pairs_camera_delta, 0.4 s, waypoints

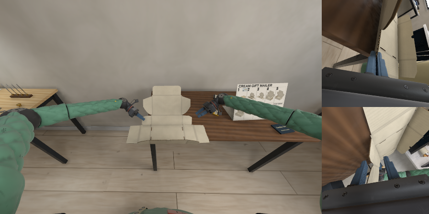R 290 59 837, -79 57 23, -1 37 -93, 40. L -140 97 868, 79 61 8, 0 13 -99, 2. Base. Head 0 41. Camera 697, 0 -74 -67

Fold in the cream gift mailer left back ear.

R: position x=+0 y=+0 z=+0 | L: position x=-1 y=+3 z=-12 rotation rx=+13.4 ry=+0.0 rz=+0.0 grip=-2 | head pan=+0.5 tilt=+0.0
